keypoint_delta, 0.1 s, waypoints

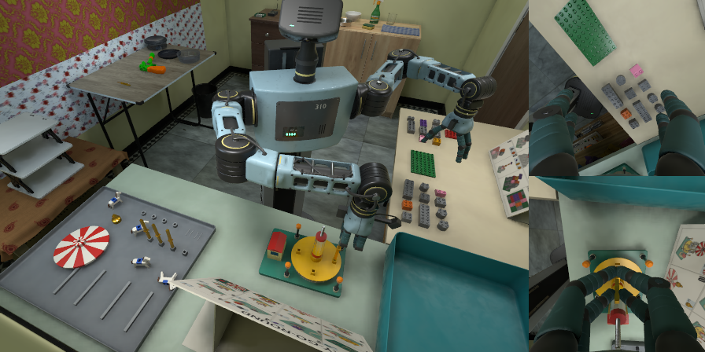R 231 634 418, -1 100 1, -30 1 -95, 0, tips 19 -6 130, 19 6 130, -19 9 131, -19 -9 131. L 641 598 784, -1 100 0, 54 0 -84, 112, tips 19 66 131, 19 -66 131, -19 -66 131, -19 66 131. Base. Camera 1575, 0 69 73, 100 -1 0

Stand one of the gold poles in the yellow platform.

R500500500501500504499500496t500507497i500489494m500485493r500515493 L500500500t500500500r500500500 B500500500
